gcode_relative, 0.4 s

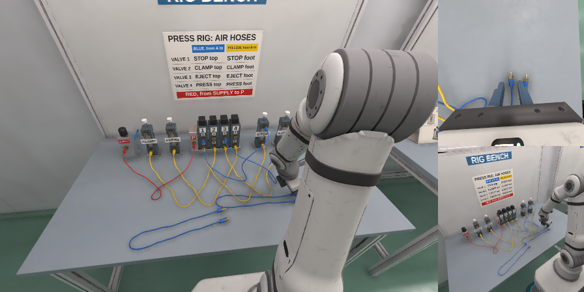R 415 -196 842, 6 -42 -91, -99 -14 0, 28. Base. Head -6 40. Camera 8 141 1431, 76 -8 -64, -10 -99 0

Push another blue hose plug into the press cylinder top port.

G91 G1 X0.0 Y-4.6 Z-16.3 A0.0 B0.0 C-1.0 S23.9
